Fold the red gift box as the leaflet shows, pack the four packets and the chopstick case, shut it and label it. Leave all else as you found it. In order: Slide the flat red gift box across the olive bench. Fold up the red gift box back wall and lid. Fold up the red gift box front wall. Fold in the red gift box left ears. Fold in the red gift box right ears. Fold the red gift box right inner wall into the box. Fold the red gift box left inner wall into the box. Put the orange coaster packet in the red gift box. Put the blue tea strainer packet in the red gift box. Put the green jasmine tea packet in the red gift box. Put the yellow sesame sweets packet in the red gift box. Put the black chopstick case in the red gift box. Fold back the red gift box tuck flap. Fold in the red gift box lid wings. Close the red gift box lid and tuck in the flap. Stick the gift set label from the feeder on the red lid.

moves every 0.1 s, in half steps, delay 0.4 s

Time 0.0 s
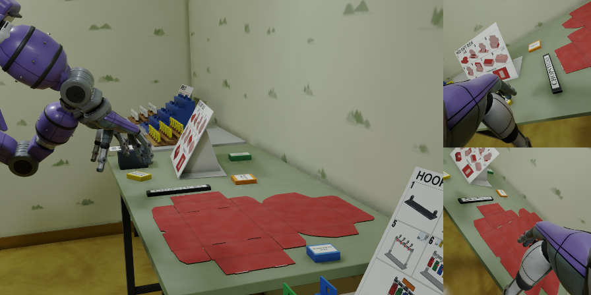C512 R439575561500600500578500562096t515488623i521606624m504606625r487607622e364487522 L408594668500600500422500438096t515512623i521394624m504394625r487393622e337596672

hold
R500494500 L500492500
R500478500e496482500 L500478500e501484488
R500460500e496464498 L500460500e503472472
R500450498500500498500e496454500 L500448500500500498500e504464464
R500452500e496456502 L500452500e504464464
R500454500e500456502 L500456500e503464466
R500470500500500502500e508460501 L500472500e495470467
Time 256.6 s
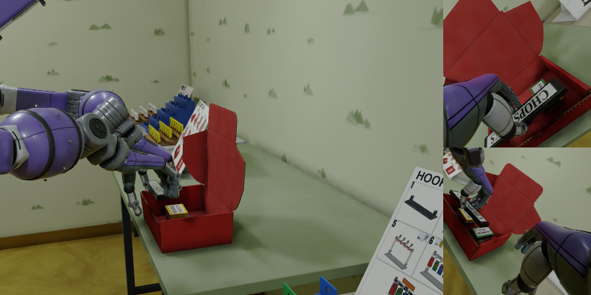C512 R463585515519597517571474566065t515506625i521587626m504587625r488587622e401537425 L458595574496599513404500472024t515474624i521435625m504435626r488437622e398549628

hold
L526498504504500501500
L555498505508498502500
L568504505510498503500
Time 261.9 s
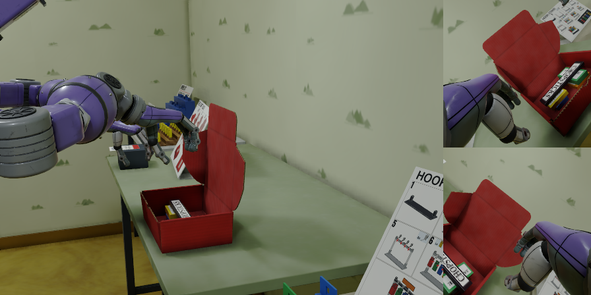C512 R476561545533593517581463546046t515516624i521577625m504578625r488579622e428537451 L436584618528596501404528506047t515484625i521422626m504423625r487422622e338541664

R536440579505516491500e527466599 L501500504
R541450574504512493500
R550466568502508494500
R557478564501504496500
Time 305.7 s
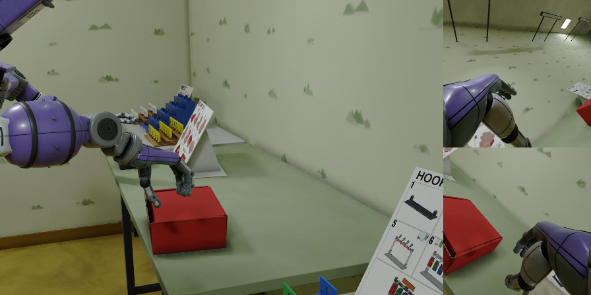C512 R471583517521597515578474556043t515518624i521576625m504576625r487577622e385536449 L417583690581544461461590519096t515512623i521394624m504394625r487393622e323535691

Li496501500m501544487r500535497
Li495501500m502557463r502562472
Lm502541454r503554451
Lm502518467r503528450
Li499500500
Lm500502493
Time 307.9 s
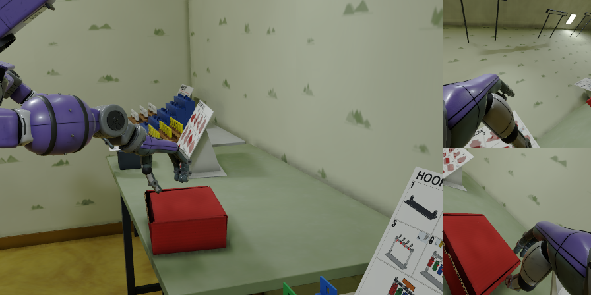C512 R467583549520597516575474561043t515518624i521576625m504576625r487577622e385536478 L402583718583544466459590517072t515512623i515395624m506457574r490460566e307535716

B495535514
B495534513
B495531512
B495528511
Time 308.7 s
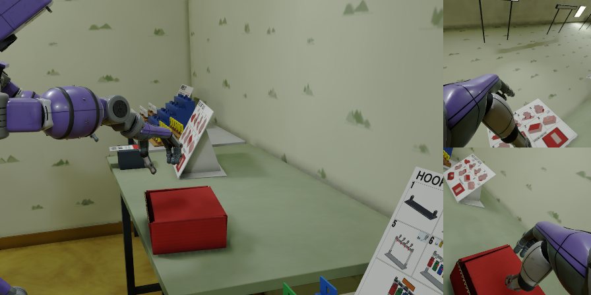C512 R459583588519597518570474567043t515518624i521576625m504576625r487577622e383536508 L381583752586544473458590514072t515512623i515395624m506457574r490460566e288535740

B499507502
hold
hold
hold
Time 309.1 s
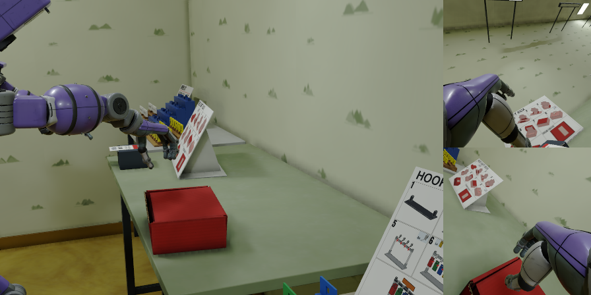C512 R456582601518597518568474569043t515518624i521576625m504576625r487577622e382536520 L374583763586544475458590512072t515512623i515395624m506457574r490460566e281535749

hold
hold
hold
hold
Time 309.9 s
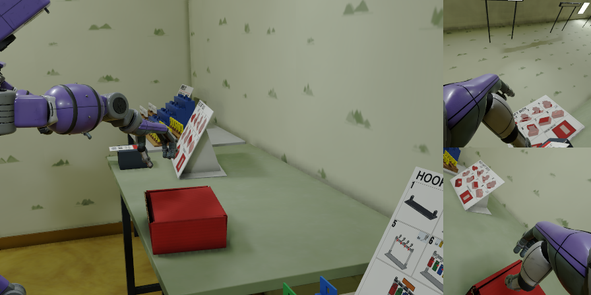C512 R455583602518597518568474569043t515518624i521576625m504576625r487577622e382536521 L373583764586544475458590512072t515512623i515395624m506457574r490460566e280535749

L507556492i500512500
L510554488t500490500i500510500
L518550489t500488500i500512500
L526544491t500488500i500511500
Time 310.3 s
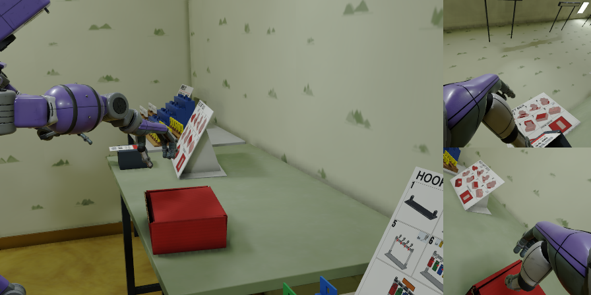C512 R455583602518597518568474569043t515518624i521576625m504576625r487577622e382536521 L373592762587544476458590512058t515504625i515404626m506457574r490460566e287539751

L532530491t500490500i500511500
L536516490t500491500i500505500
L536508490t500492500i500506500
L534504489t500498499i500506499
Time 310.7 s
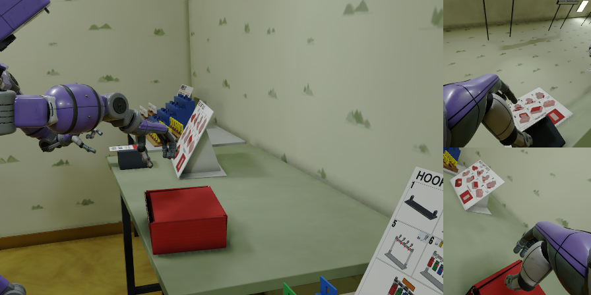C512 R455583602518597518568474569043t515518624i521576625m504576625r487577622e382536521 L376603760587544476458590512036t515489625i515419626m506457574r490460566e296545753

L532502491t501487497i502519496m500500497r500500498
L529502492t500498500i500502500m500500499r500500499
L518500495t501488498i501509498m500500499r500500498
Lt500505501i499491502m500500502r500500501
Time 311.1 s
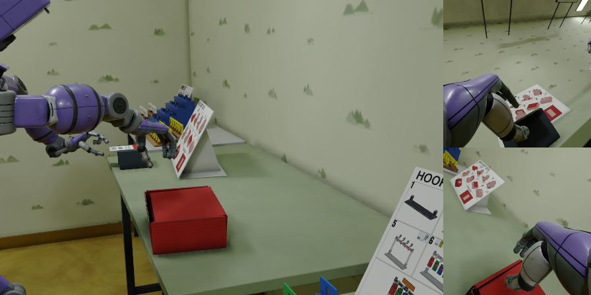C512 R455583602518597518568474569043t515518624i521576625m504576625r487577622e382536521 L383607758586544476458590512021t515478625i515428626m506457574r490460566e301548753

L500500500
Lt499507501
Lt499498500i499502500
Lt500495500i500505500
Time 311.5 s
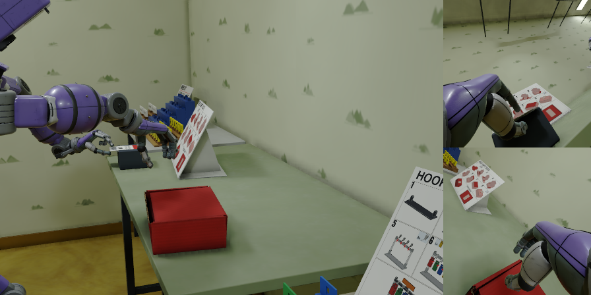C512 R455583602518597518568474569043t515518624i521576625m504576625r487577622e382536521 L389607757587544476458590512007t516470623i516438624m506457573r490460565e303549753

Li500505500
Lt500496500i500505500
Lt500497500i500505500
Lt500497500i500506500
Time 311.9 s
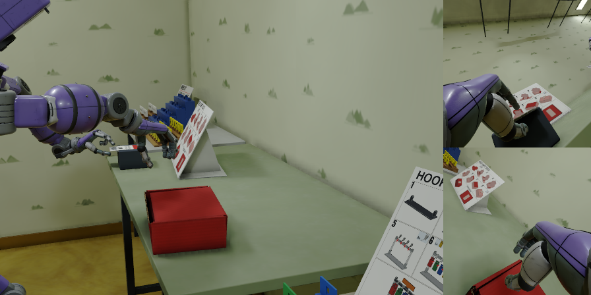C512 R455583602518597518568474569043t515518624i521576625m504576625r487577622e382536521 L388607757587544476458590512015t515474624i515432625m506457574r490460566e303549753

Lt500497500i501506500
Lt500497500i501506500
Lt500497500i501506500
Lt500497501i501506500
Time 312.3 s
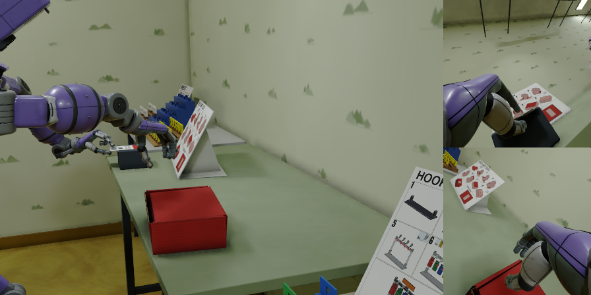C512 R455583602518597518568474569043t515518624i521576625m504576625r487577622e382536521 L388607757587544476458590512007t515469624i515439626m506457574r490460566e303549753

Lt499497500
Lt500496500i500501499
Lt500494500
hold
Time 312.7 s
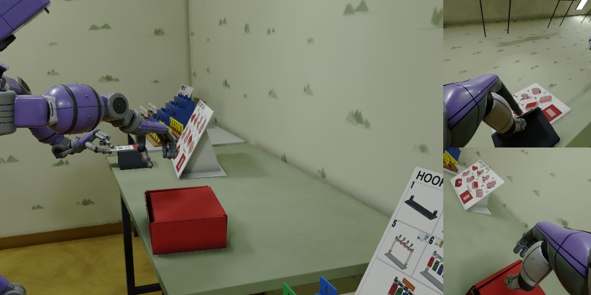C512 R455583602518597518568474569043t515518624i521576625m504576625r487577622e382536521 L388607757587544476458590512000t515466624i516445626m506457574r490460566e303549753

Lt500498499i500505499
Lt500495497i501509497m500500497r500500497
hold
L499498502i501508497m500500497r500500497
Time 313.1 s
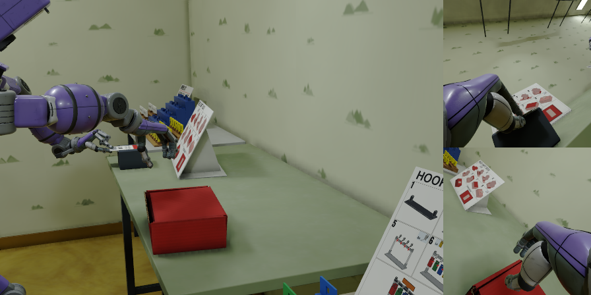C512 R455583602518597518568474569043t515518624i521576625m504576625r487577622e382536521 L388607757587544476458590512000t515463625i517448626m506457574r490460566e303549753

L498480501m500500497r500500497
L498458501i501507498m500500497r500500497
L496446501m500500497
L498444501m500500497r500499498
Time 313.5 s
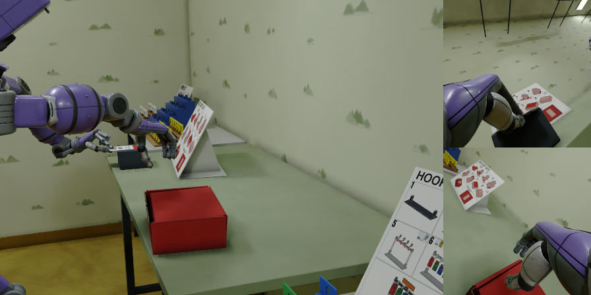C512 R455583602518597518568474569043t515518624i521576625m504576625r487577622e382536521 L389607757587544476458590512000t515462624i517448626m506456572r490460563e303549753

L498446499
L501448498
L500448500
L500448500
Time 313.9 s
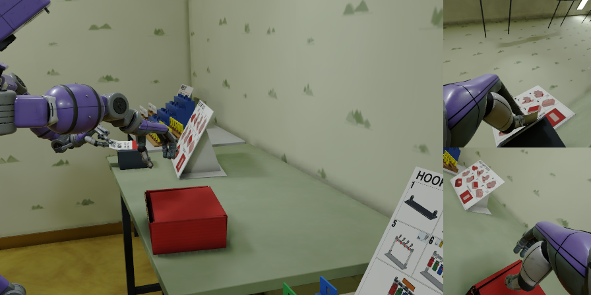C512 R455583602518597518568474569043t515518624i521576625m504576625r487577622e382536521 L388598757586544476458590512000t515462624i517450625m506456568r490460560e296543753

L499448502
L501454502
L499472502
L500488500
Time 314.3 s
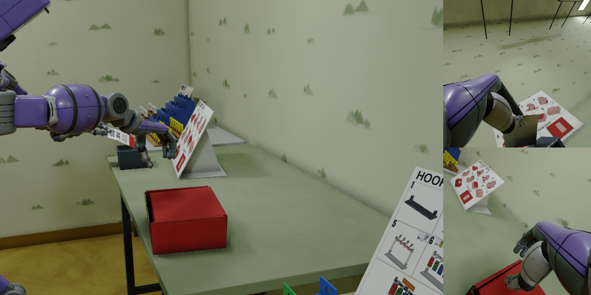C512 R455583602518597518568474569043t515518624i521576625m504576625r487577622e382536521 L388587757586544476458590512000t515462624i517451625m506456567r490459559e288538752

hold
hold
hold
B500497500
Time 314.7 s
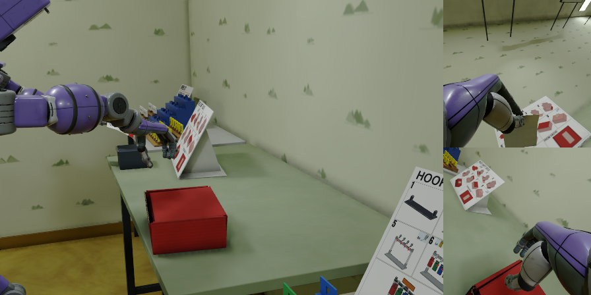C512 R455583602518597518568474569043t515518624i521576625m504576625r487577622e382536521 L388579757586544476458590512000t515462624i517451625m506456567r490459559e285536751

B500493500
L501500498 B500488500
Lt502495499i501504499 B500482500
B501477500
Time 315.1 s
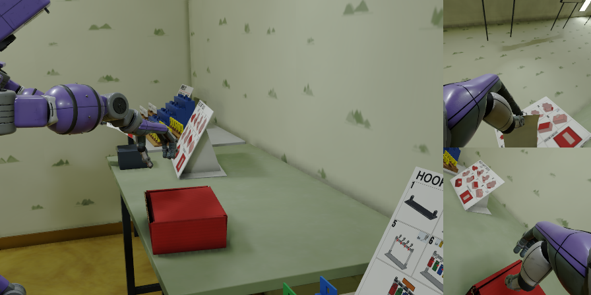C512 R455583602518597518568474569043t515518624i521576625m504576625r487577622e382536520 L388579757587544476458590512000t515462624i517451625m506456567r490459559e285536750

B501474500
B500471500
B500468500
B500466500
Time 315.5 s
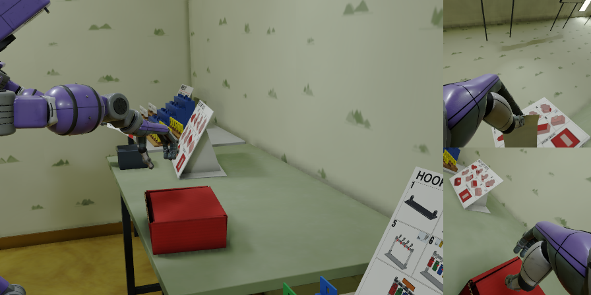C512 R457582597518597518568474569043t515518624i521576625m504576625r487577622e384536513 L390579751587544476458590512000t515462624i517451625m506456567r490459559e287536744

B501464500
B501462499
B501462499
B500463500
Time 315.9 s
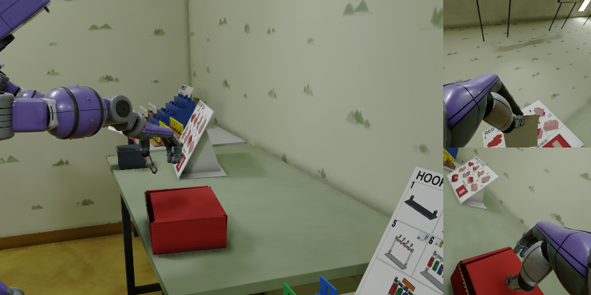C512 R461582584518597518568474569043t515518624i521576625m504576625r487577622e388536501 L394579739587544476458590512000t515462624i517451625m506456567r490459559e291536731

B500466500
B500467500
B501469500
B501472500
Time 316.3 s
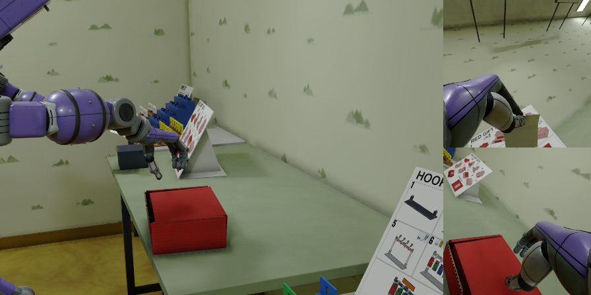C512 R466583568518597518568474569043t515518624i521576625m504576625r487577622e393536485 L399579723586544476458590512000t515462624i517451625m506456567r490459559e296536715

B501477500
B500482500
B500486500
B500491500
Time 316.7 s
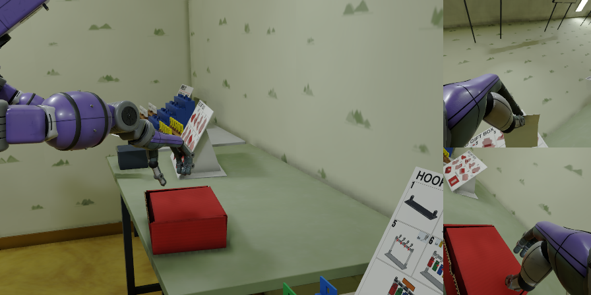C512 R470583555518597519568474569043t515518624i521576625m504576625r487577622e397536472 L403579710587544476458590512000t515462624i517451625m506456567r490459559e300536703

hold
hold
hold
hold
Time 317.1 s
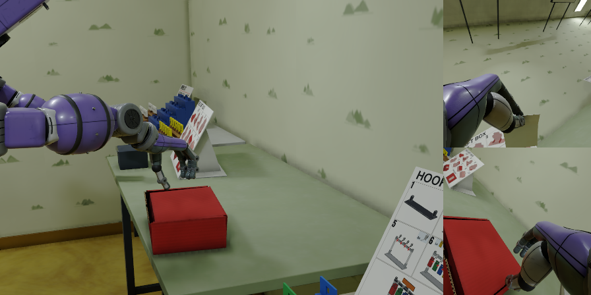C512 R472583548518597519568474569043t515518624i521576625m504576625r487577622e398536467 L405579703586544476458590512000t515462624i517451625m506456567r490459559e302536697

hold
R510502486494486505500t500502500i500498500m500498500r500498500 L513502469
R520502475489474507500t500505500i500495500m500495500r500495500 L529504438
R526500470489468509500i500495500r500495500 L542502414
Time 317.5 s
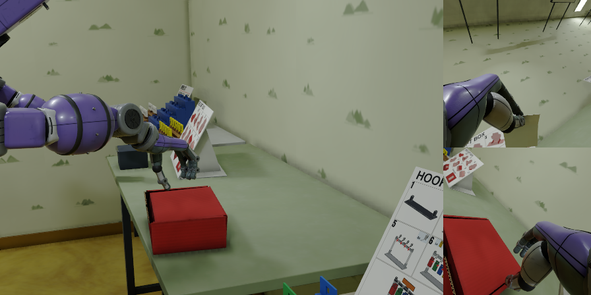C512 R472583548518597518568474569043t515518624i521576625m504576625r487577622e398536466 L405579703587544476458590512000t515462624i517451625m506456567r490459559e302536697

R527500471491466510500t500504500i500496500m500496500r500496500 L549500404
R525500472491466510500t500504500m500499500 L547500403
R524500474489466509500t501513497i500493498m500497499 L545500405499500498500
R522502473487466509500t500501500i500498500m500499500 L547500403
